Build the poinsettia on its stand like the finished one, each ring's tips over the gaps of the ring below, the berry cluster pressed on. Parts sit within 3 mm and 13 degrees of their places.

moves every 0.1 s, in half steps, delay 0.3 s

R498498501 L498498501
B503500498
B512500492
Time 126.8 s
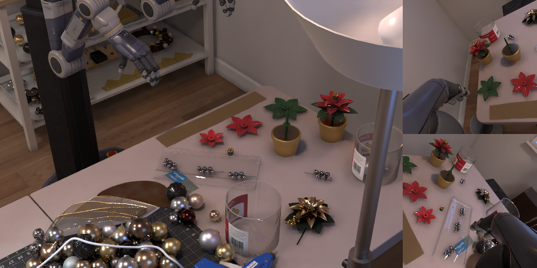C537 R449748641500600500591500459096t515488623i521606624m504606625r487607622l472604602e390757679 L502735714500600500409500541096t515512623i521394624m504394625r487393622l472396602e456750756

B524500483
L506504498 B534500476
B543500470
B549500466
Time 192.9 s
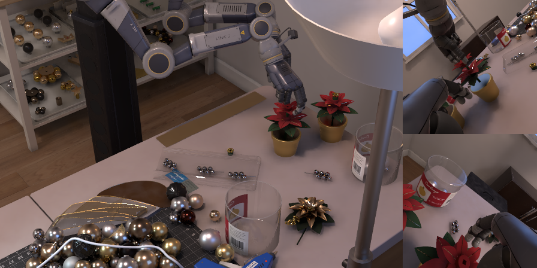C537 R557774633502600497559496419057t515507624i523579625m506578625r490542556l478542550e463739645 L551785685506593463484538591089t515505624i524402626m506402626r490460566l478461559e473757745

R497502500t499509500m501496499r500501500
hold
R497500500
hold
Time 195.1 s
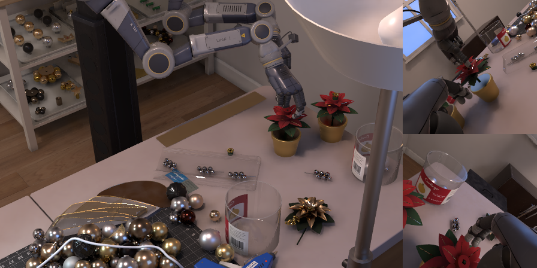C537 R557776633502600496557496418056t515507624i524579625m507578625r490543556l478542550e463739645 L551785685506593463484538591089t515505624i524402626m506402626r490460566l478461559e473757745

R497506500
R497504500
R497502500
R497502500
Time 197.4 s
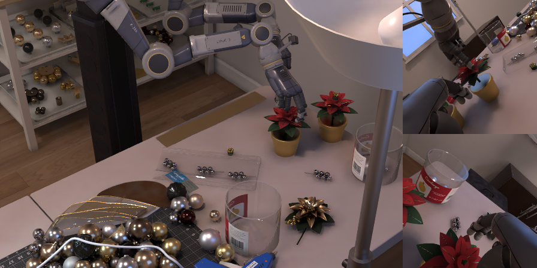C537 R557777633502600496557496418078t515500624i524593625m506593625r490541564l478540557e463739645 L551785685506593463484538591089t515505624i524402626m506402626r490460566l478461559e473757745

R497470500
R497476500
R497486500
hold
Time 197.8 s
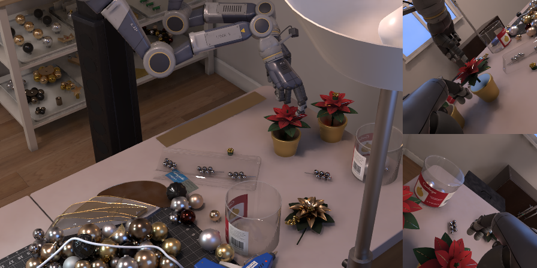C537 R557770633502600496557496418078t515500624i524593625m506593625r490540566l479539559e464738645 L551785685506593463484538591089t515505624i524402626m506402626r490460566l478461559e473757745

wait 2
Rt500499500i499502500m500494499
Rt500495500i496506500m499474491
Rt500491499i494510499m499459474
Rt500490499i493509499m500461460
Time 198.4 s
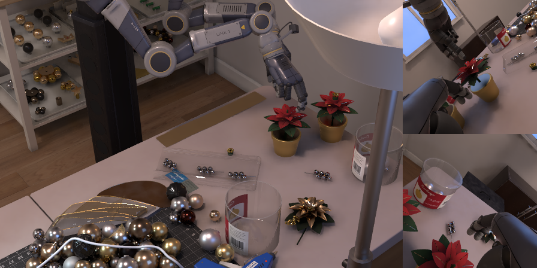C537 R557769633502600497557496418078t515500624i523594625m506592625r490540566l479539559e465738645 L551785685506593463484538591089t515505624i524402626m506402626r490460566l478461559e473757745

Rt500493499i495506499m501478461
Rm501492481
Rm501498493
Rm500500496
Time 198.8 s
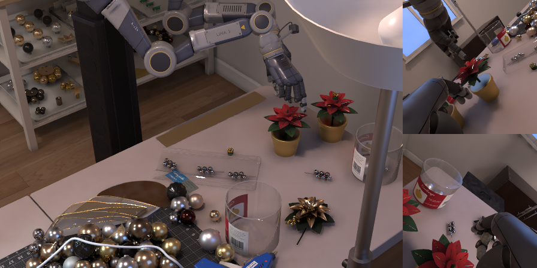C537 R557769633502600496557496418071t515489623i516606624m505545584r490540566l479539559e465738645 L551785685506593463484538591089t515505624i524402626m506402626r490460566l478461559e473757745

hold
hold
hold
hold
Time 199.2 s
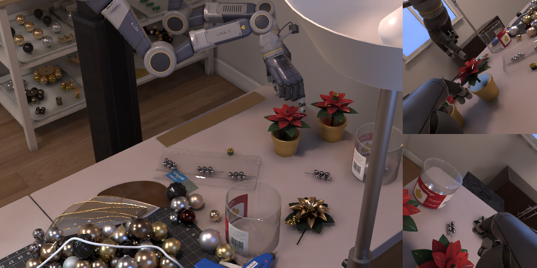C537 R557769633502600496557496418071t515488623i515604624m506544575r490540566l479539559e465738645 L551785685506593463484538591089t515505624i524402626m506402626r490460566l478461559e473757745

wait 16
R493496499
R487496499i500501500
R476496500
R466496499500498500500t500504501i500497501
R459496498500492500500t500508502i500495501m500500499
R452496497500488500500t500507501i500493501m500499500
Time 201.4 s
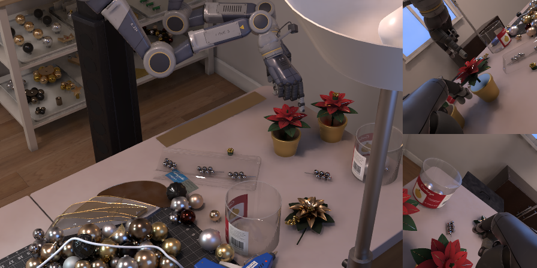C537 R555768633502600497557496418071t515488623i515604624m506544575r490540566l479539559e463740644 L551785685506593463484538591089t515505624i524402626m506402626r490460566l478461559e473757745

R445496497502486501500m500499500
R439498497502484501500t500505501i500496501m500500499
R433502497502482501500t500502500i500497500m500501500
R429510499502482501500t500508500i500491500
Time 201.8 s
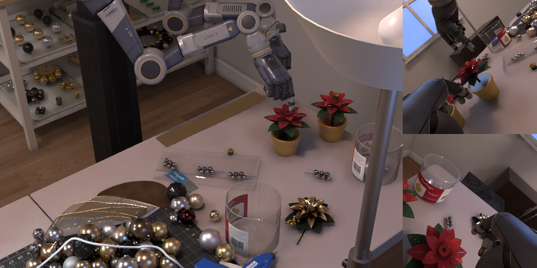C537 R546768633502600497562496422060t515496625i515598625m506543574r490540566l479539559e453746644 L551785685506593463484538591089t515505624i524402626m506402626r490460566l478461559e473757745

R425522498500482503500t500509499i500490499m500500501
R426534496500480503500t500509500i500489500
R437540496502478501500t500510500i500488500
R447546496500480500500t500510500i500492500
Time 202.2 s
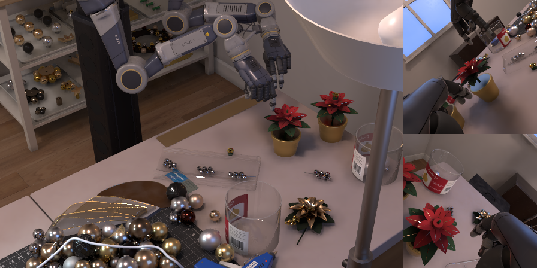C537 R531769633502600498572497431050t515502625i515590626m506544574r490540566l479539559e438753646 L551785685506593463484538591089t515505624i524402626m506402626r490460566l478461559e473757745

R457558497500480500500t500509500i500495500
R467568498502480501500t500498500i500498500
R477572499502486501500t500502499i500492499m500500498r500500499l500500499
R486570501500494500500t500503500i500497500m500500499r500500501l500500501
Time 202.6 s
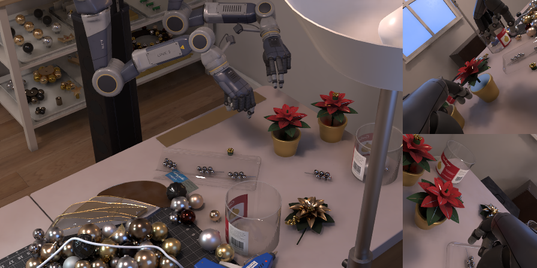C537 R517781632501600499584498445030t515516625i515577625m506544575r490540566l479539559e421757654 L551785685506593463484538591089t515505624i524402626m506402626r490460566l478461559e473757745

R490566502500498500500t500505500m500500501l500500501
R496562502t500503500i500498500m500500501r500500501
R497556500i500501500
R499550502
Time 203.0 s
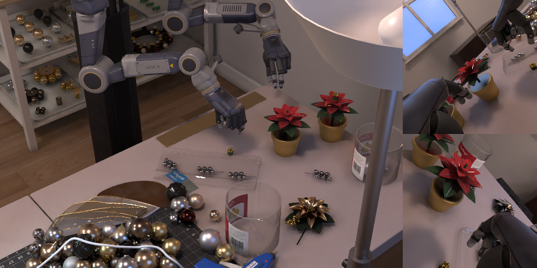C537 R514795632501600499587499451026t515517624i515573625m506543573r490540566l479539559e414757659 L551785685506593463484538591089t515505624i524402626m506402626r490460566l478461559e473757745

R499540502
R497532500
R497522500
R499512502
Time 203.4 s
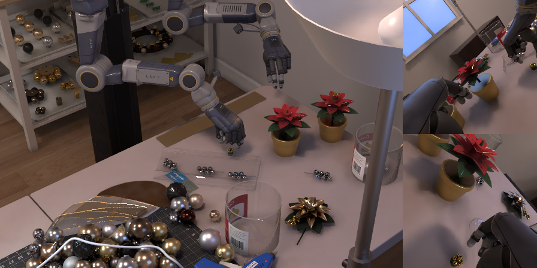C537 R514807632500600500587500451024t515520624i515574625m506543574r490540566l479539560e414757659 L551785685506593463484538591089t515505624i524402626m506402626r490460566l478461559e473757745

R499504502
hold
hold
Rt500505500i500495500
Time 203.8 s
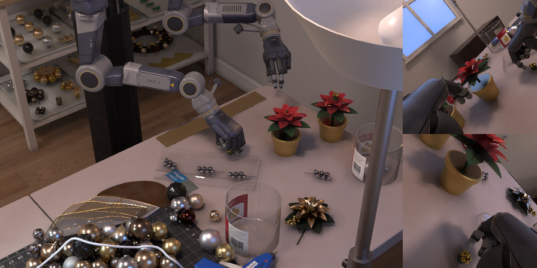C537 R514811632500600499587499451024t515520624i515574625m506543574r490540566l479539560e414757659 L551785685506593463484538591089t515505624i524402626m506402626r490460566l478461559e473757745

hold
Ri500495500
Rt500504500i500495500
Rt499504500i499495500
Rt499504500i499495500
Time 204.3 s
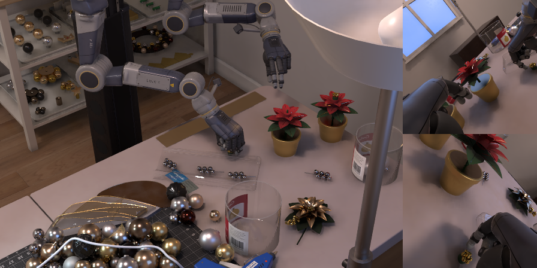C537 R514811632501600499587499451017t516524624i516570625m506543574r490540566l479539560e413757659 L551785685506593463484538591089t515505624i524402626m506402626r490460566l478461559e473757745

Rt500504500i500495500
Rt500504500i501494500
Rt500504500i501494500
Rt500504500i501494500
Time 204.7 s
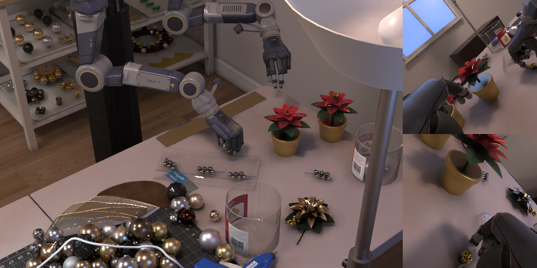C537 R514811632501600499587499451010t515529624i515564626m506543574r490540566l479539560e413757659 L551785685506593463484538591089t515505624i524402626m506402626r490460566l478461559e473757745

Rt500503499i500496499l500500499
Rt501508498i501493497m500500498r500500497l500500498
Rt501511497i501490496m500500497l501500497
Ri501491497m500500497r500500497
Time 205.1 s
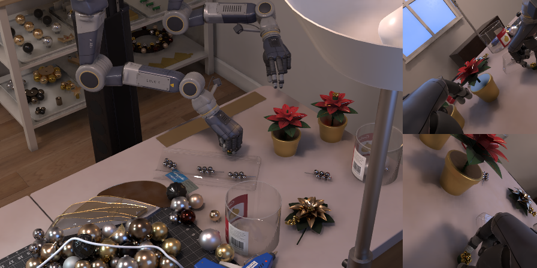C537 R514811632501600499587499451006t515530625i516560626m506543574r490540566l479539560e413757659 L551785685506593463484538591089t515505624i524402626m506402626r490460566l478461559e473757745

Rt501512497i502490497m500500497r500500497l501500497
Rt501511497m500500497
Rm500500497r500500497l500500498
Rm500500497r499500497l500500498
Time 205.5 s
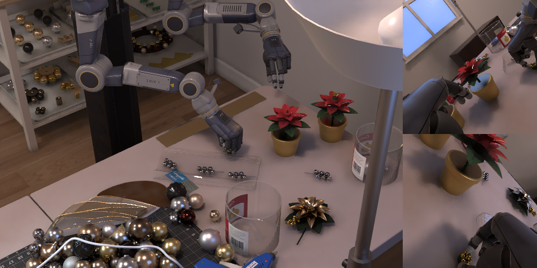C537 R514811632501600499587499451005t515532624i516559625m506544571r491540563l480539556e413757659 L551785685506593463484538591089t515505624i524402626m506402626r490460566l478461559e473757745

hold
Rm500500497r500501497l500501498
R500494500
R500488500m500500497r500501498
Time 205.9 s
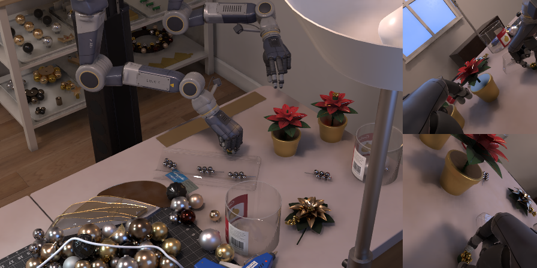C537 R514811632501600499587499451005t515532624i516559626m506544567r490540559l479539554e413757659 L551785685506593463484538591089t515505624i524402626m506402626r490460566l478461559e473757745

R499482502r499501499l500501499
R497480500
R497476500m500501499r500501499l500501499
R497472500
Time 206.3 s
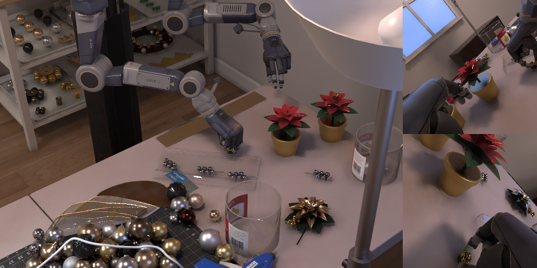C537 R514809632501600499587499451005t515532624i516559626m506544564r490541557l479540552e414757659 L551785685506593463484538591089t515505624i524402626m506402626r490460566l478461559e473757745

R497472500
R499480502
R500490500
hold
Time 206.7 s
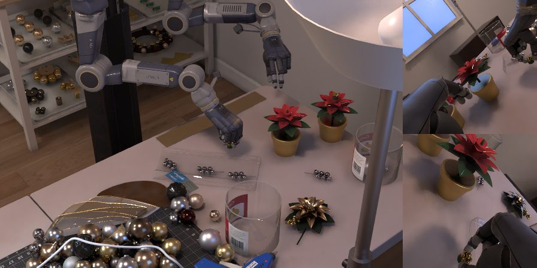C537 R514803632501600499587499451005t515532624i516559626m506545563r490542556l478541551e413757659 L551785685506593463484538591089t515505624i524402626m506402626r490460566l478461559e473757745

hold
hold
R499494502
R499486502
R500476500
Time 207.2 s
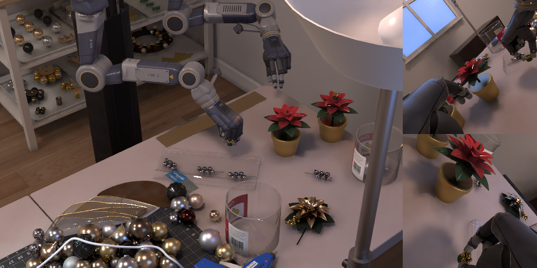C537 R514802631501600499587499451005t515532624i516559626m506545563r490542556l478541551e414757659 L551785685506593463484538591089t515505624i524402626m506402626r490460566l478461559e473757745

R501468498500498500500
R503460500500494500500
R504452501500490500500
R507446501500486500500
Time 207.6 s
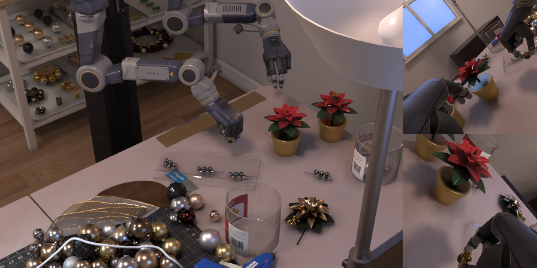C537 R514798631500600499588499452005t515532624i516559626m506545563r490542556l478541551e414757659 L551785685506593463484538591089t515505624i524402626m506402626r490460566l478461559e473757745

R511442502500480500500
R519436503500478500500t502510497r499501499l500501500
R526434501500476500500
R537436503500474500500
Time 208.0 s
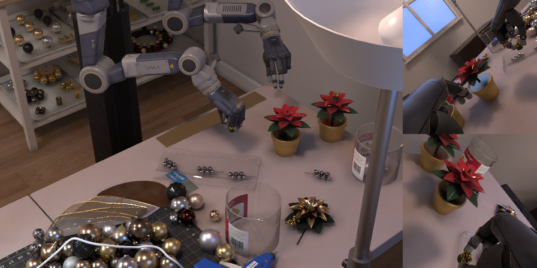C537 R516786632501600499592499462005t515532624i516559626m506545563r490542556l478541551e418757656 L551785685506593463484538591089t515505624i524402626m506402626r490460566l478461559e473757745

R547442504500476500500e559484445
R553460506502476501500
R557476505502474501500
R563486507501474498500
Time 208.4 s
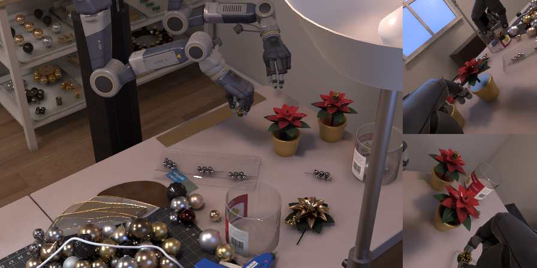C537 R525773632501600499598499480005t516532624i516559626m506545563r489543556l478542551e429755646 L551785685506593463484538591089t515505624i524402626m506402626r490460566l478461559e473757745

R566490507500476497500
R564494506500478497500
R563496504501480498500
R554502505501488498500
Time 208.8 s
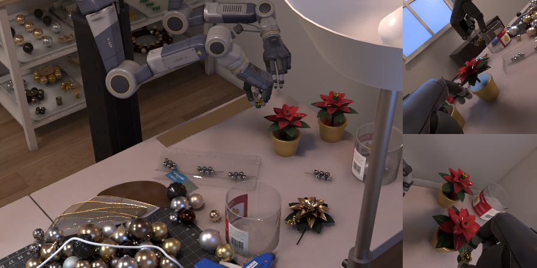C537 R539769633500600499600500499005t516532624i516559626m506545563r489543556l478542551e442749638 L551785685506593463484537591089t515505624i524402626m506402626r490460566l478461559e473757745

R546508503
R536514502
R529514504
R519510503
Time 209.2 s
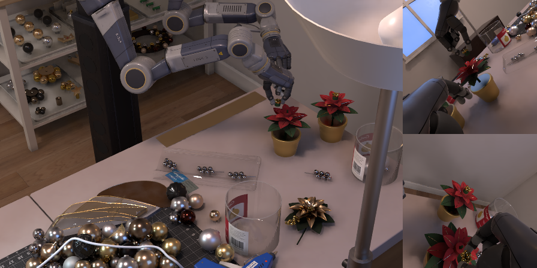C537 R551770634500600500600500509005t516532624i516559626m506545563r489543556l478542551e452743634 L551785685506593463484538591089t515505624i524402626m506402626r490460566l478461559e473757745

R510504501
R503502500
hold
hold
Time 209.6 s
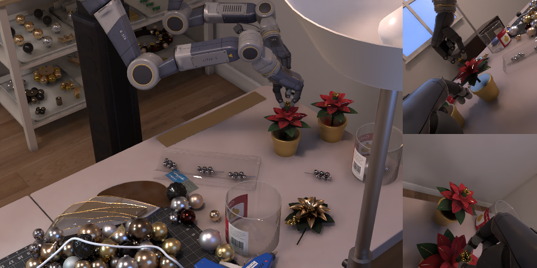C537 R556772634501600500600499508005t516532624i516559626m506545563r489543556l478542551e455741634 L551785685506593463484538591089t515505624i524402626m506402626r490460566l478461559e473757745

R497500500
R496502499
hold
R497500500
R497502500
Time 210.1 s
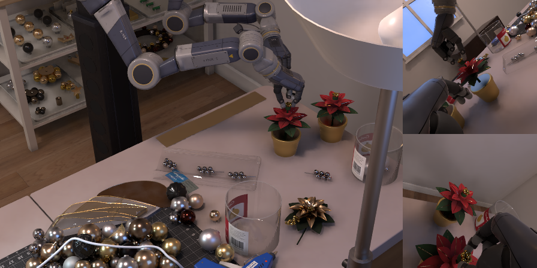C537 R556773634501600500600499508005t516532624i516559626m506545563r489543556l478542551e455741634 L551785685506593463484538591089t515505624i524402626m506402626r490460566l478461559e473757745

hold
hold
hold
R499500502
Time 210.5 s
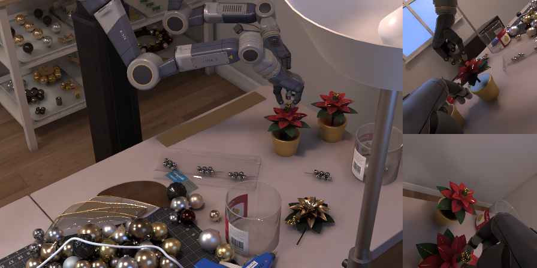C537 R556773634501600500600499508005t516532624i516559626m506545563r489543556l478542551e455742634 L551785685506593463484538591089t515505624i524402626m506402626r490460566l478461559e473757745

hold
R497500503
R496502502
hold
R498502499
hold
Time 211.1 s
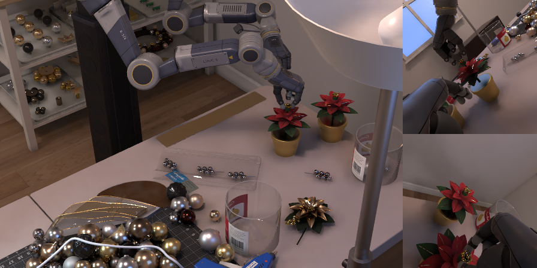C537 R556774635501600500600499508005t516532624i516559626m506545563r489543556l478542551e455742634 L551785685506593463484538591089t515505624i524402626m506402626r490460566l478461559e473757745

R497500500
hold
hold
Rt501512497i501487496r500500501
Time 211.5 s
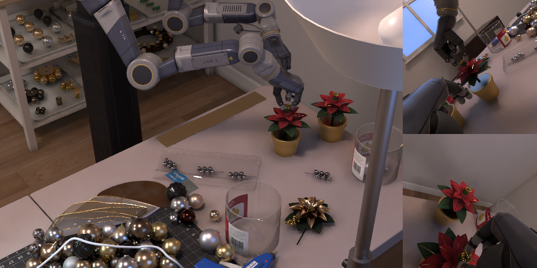C537 R556774634501600500600499508005t516532624i516559626m506545563r489543556l478542551e455742634 L551785685506593463484538591089t515505624i524402626m506402626r490460566l478461559e473757745

R499500502t502520493i503479492m500500501l501499501
Rt503524491i505475489
R497502500t503525490i505475488m500500499
R497502500i505475489m500500499r500501499l500500499
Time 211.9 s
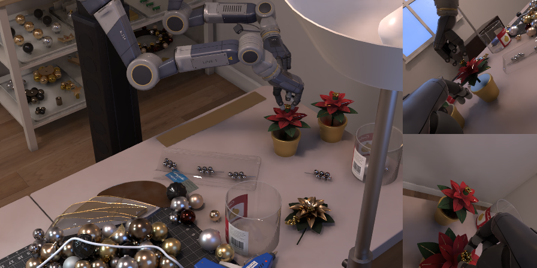C537 R556774634501600500600499508004t516533624i516559626m506545563r490543556l478542551e455742634 L551785685506593463484538591089t515505624i524402626m506402626r490460566l478461559e473757745

R497502500
R497502500
R497502500
R497502500
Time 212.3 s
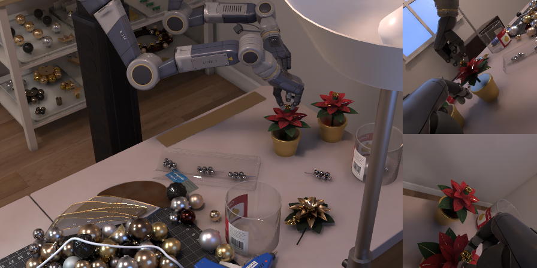C537 R556775634501600500600499508003t516533624i516559625m506545563r490543556l478541551e455742634 L551785685506593463484538591089t515505624i524402626m506402626r490460566l478461559e473757745

hold
R499502502
hold
R497502500
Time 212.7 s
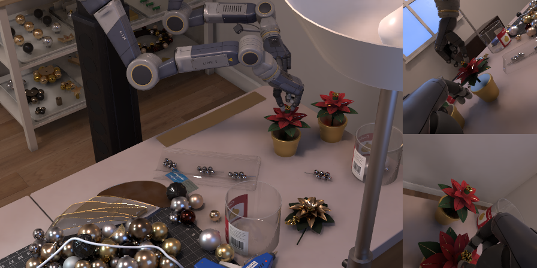C537 R556776634501600500600499508003t516533624i516559625m506545563r490543556l478541551e454742635 L551785685506593463484538591089t515505624i524402626m506402626r490460566l478461559e473757745

hold
hold
R497502500
R497504500t502524491
hold
